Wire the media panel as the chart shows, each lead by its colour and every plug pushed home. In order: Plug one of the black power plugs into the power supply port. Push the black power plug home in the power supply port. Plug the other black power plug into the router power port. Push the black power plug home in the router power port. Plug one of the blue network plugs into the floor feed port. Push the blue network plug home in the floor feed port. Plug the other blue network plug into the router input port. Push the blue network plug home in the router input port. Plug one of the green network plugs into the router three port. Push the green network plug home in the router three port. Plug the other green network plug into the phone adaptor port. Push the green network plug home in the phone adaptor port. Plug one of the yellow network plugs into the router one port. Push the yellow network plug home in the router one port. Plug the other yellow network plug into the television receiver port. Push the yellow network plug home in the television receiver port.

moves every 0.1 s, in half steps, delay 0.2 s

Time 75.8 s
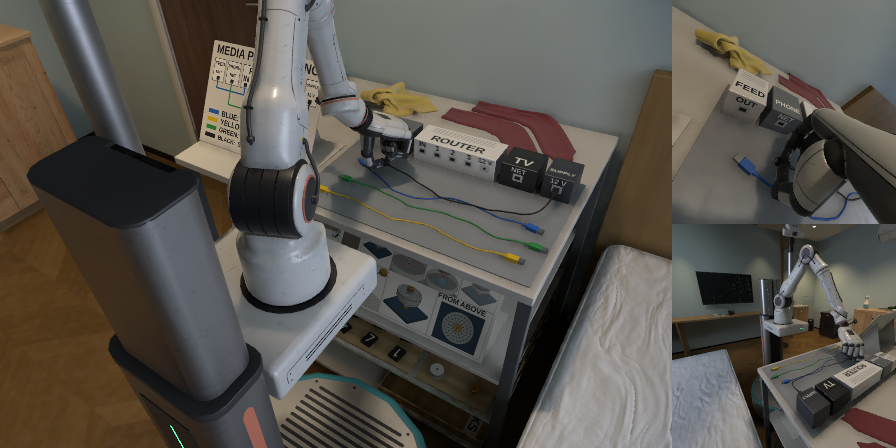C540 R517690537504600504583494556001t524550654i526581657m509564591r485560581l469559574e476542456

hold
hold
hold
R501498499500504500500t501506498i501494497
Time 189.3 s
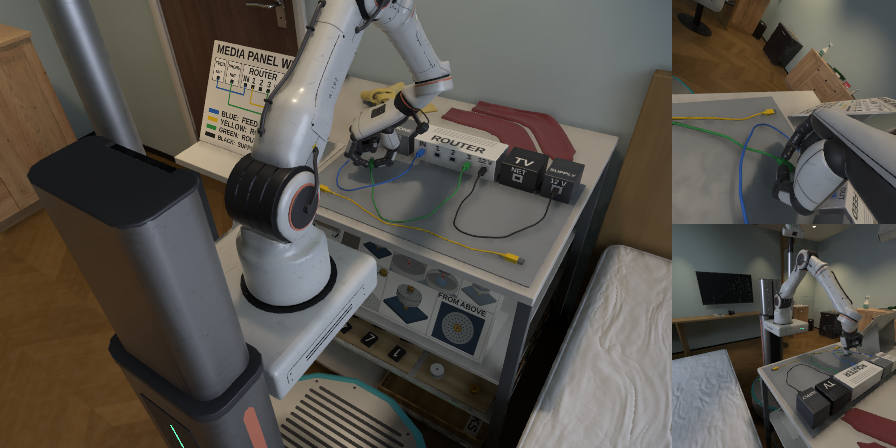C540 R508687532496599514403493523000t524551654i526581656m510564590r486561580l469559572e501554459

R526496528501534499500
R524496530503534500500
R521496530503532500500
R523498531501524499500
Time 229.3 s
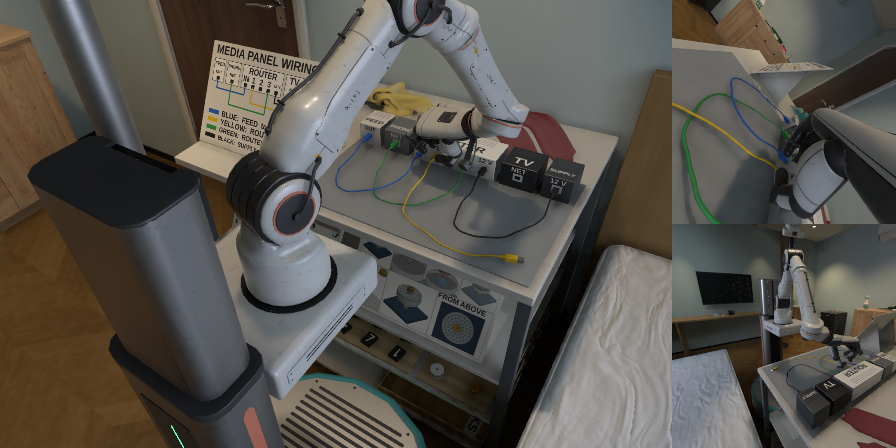C540 R545682530500589545421472555010t524544654i525590657m509562605r486557594l469555584e519556445

R519480452494516500500
R524480438490522499500
R527478428489526501500
R528476421487526502500
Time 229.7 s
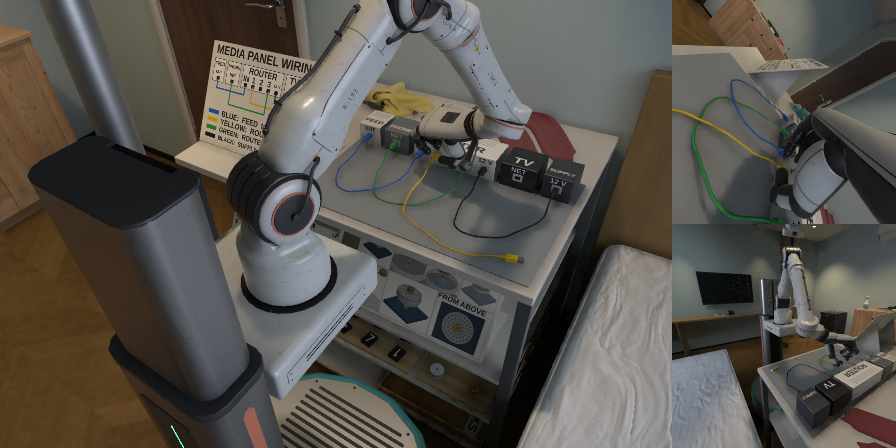C540 R549679520505591541428475565010t524544654i525590657m509562605r486557594l469555584e516550438

R531476418486528501500
R531480418486528498500
R530486419486528501500
R528490418486530501500
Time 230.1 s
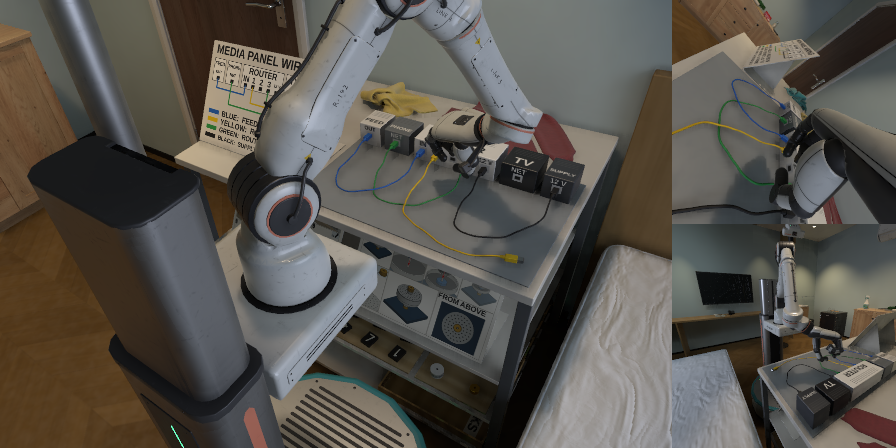C540 R556675505511594533442480579010t524544654i525590657m509562605r486557594l469555584e511542428

R528494418487530502500
R527498416490532502500
R528504418492534503500
R527506419492534503500
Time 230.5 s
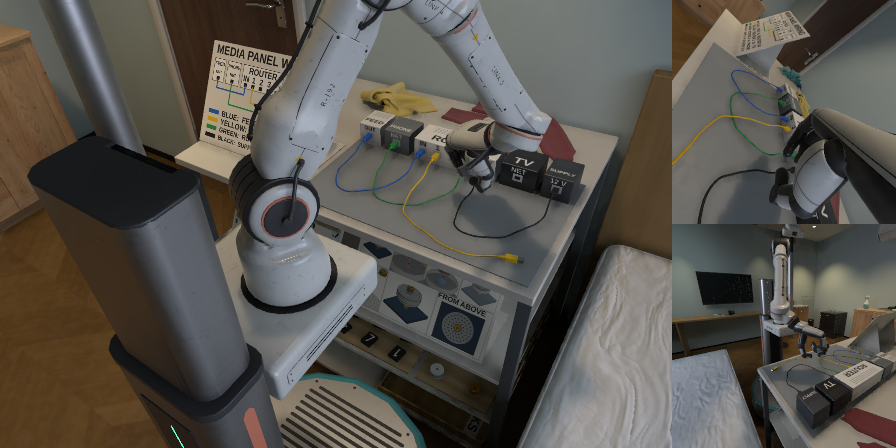C540 R563673484516596521465486593010t524544654i525590657m509562605r486557594l469555584e506537419

R527510419493534505500
R527512419493534505500
R527512422493536505500
R526512424493536505500
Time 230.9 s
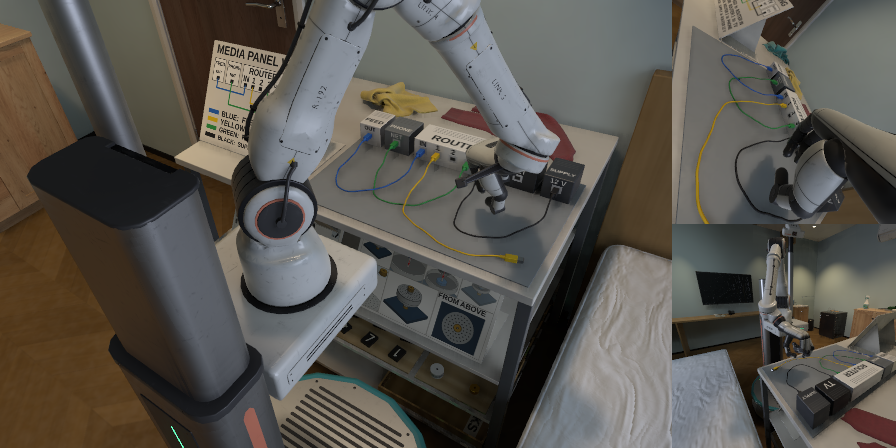C540 R569675468517598514487488598010t524544654i525590657m509562605r486557594l469555584e505535413

R520514430493532505500
R518514438492528503500
R514512451493522502500
R510510466496516502500
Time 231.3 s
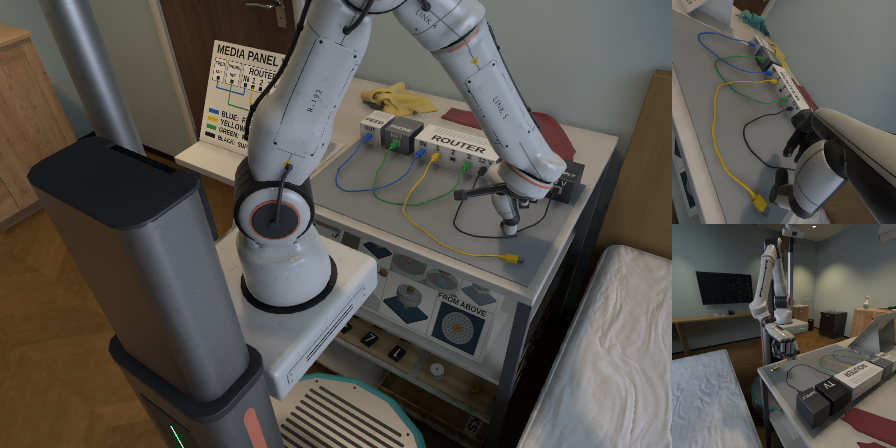C540 R575679451515599505515493599010t524544654i525590657m509562605r486557594l469555584e504534408

R505506480
hold
hold
hold
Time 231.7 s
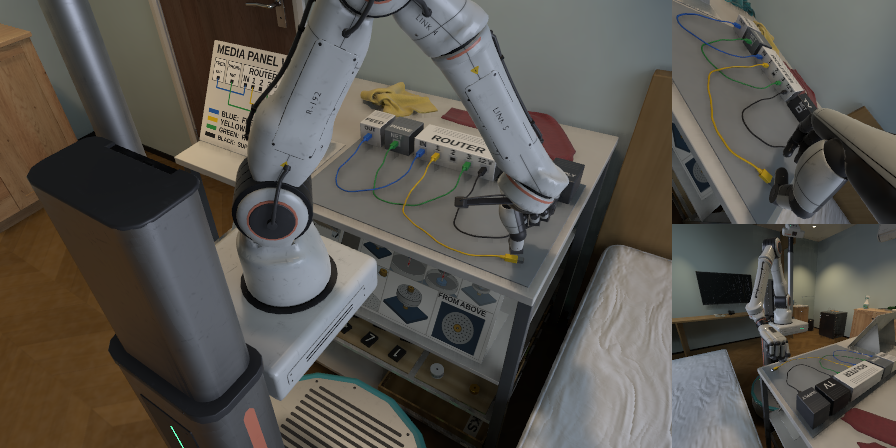C540 R576680446514599503522494597010t524544654i525590657m509562605r486557594l469555584e505535407

hold
hold
hold
R499500501
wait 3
